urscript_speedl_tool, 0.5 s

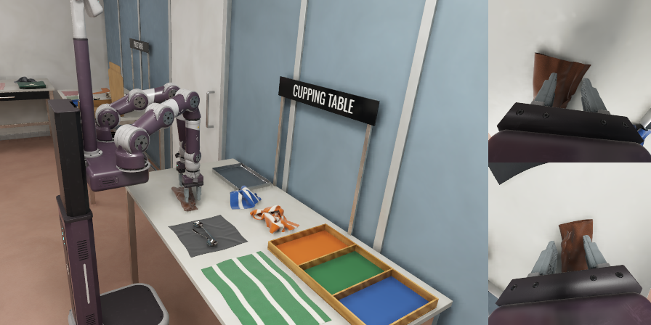R -206 835 1638, 0 100 0, -90 0 -44, 51. L -264 838 1823, 0 100 0, 88 0 47, 48. Base. Camera 885, 2 36 93, 100 -6 0

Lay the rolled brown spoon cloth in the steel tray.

speedl(in_tool([0.035, 0.028, -0.006, 0.00, 0.00, 0.11]), a=5) # right
rq_move(16) # right
speedl(in_tool([0.041, -0.043, -0.013, 0.00, 0.00, 0.16]), a=5) # left
rq_move(10) # left
set_base([0.000, 0.000, 0.000])
